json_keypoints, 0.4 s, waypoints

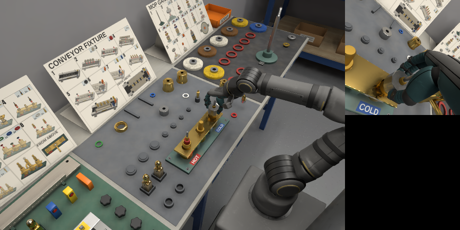R 368 -107 97, 0 0 -100, 97 -23 -1, 33, tips 13 17 104, 20 63 105, 5 63 105. Base. Camera 85 541 779, 41 -56 -72, -81 -59 -1
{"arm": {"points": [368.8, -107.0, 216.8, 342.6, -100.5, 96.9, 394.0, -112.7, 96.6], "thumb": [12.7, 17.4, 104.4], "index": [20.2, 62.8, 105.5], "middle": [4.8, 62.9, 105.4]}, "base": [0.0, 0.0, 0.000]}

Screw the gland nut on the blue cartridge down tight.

{"arm": {"points": [369.2, -107.2, 216.4, 364.6, -88.2, 96.4, 374.0, -125.6, 96.3], "thumb": [13.9, 26.2, 102.4], "index": [19.6, 56.8, 104.5], "middle": [5.4, 57.1, 103.6]}}
